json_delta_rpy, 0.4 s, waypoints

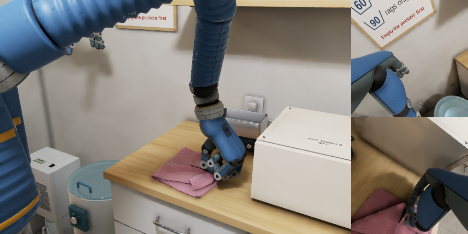R 551 -518 29, 0 37 -93, 0 -93 -37, 0, tips 29 66 176, 34 87 178, 11 72 101, -19 69 90. L 704 190 373, 0 0 -100, -100 0 0, 154, tips 26 17 196, 37 -167 198, 7 -168 200, -22 -169 194. Camera -318 -928 600, 79 50 -36, 53 -85 -1

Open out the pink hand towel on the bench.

{"right": {"position": {"x": 0.5, "y": -0.2, "z": -0.1}, "grip": 0.10, "thumb": {"thumb_x": -0.1, "thumb_y": -20.0, "thumb_z": 0.2}, "index": {"index_x": -2.9, "index_y": 17.9, "index_z": 0.7}, "middle": {"middle_x": 0.0, "middle_y": -2.2, "middle_z": 16.7}, "ring": {"ring_x": 0.1, "ring_y": -3.9, "ring_z": 16.5}}, "left": {"position": {"x": -0.1, "y": -0.1, "z": 0.0}, "rotation": {"roll": 0.0, "pitch": -0.1, "yaw": 0.0}}}
